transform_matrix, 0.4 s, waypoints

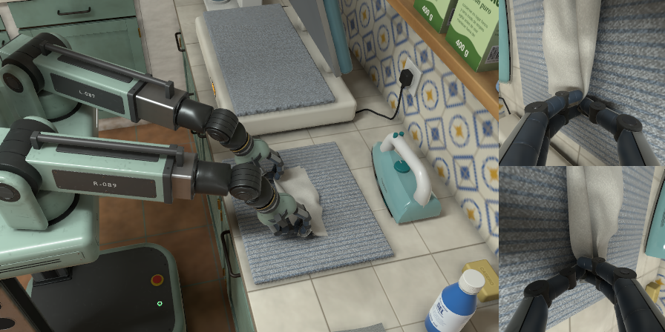R 601 -284 921, 53 4 -85, 85 7 53, 0, tips 0 -4 143, 12 2 144, -12 8 146. L 588 -103 921, 53 4 -85, -84 -7 -53, 0, tips 0 6 143, 12 -7 146, -12 -6 146. Camera 339 -891 1816, 16 67 -72, 97 -23 0
right matrix: -0.079 0.846 0.527 0.601 0.997 0.069 0.038 -0.284 -0.005 0.529 -0.849 0.921; gripper: 0.000; thumb: 0.000 -0.004 0.143; index: 0.012 0.002 0.144; middle: -0.012 0.008 0.146
left matrix: 0.079 -0.844 0.531 0.588 -0.997 -0.067 0.041 -0.103 0.001 -0.532 -0.847 0.921; gripper: 0.000; thumb: 0.000 0.006 0.143; index: 0.012 -0.007 0.146; middle: -0.012 -0.006 0.146

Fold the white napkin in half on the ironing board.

right matrix: -0.079 0.852 0.518 0.600 0.997 0.069 0.038 -0.285 -0.003 0.520 -0.854 0.921; thumb: 0.000 0.005 0.139; index: 0.012 -0.002 0.142; middle: -0.012 -0.001 0.142
left matrix: 0.080 -0.851 0.519 0.588 -0.997 -0.071 0.037 -0.103 0.005 -0.520 -0.854 0.921; thumb: 0.000 -0.003 0.139; index: 0.012 0.001 0.142; middle: -0.012 0.002 0.142
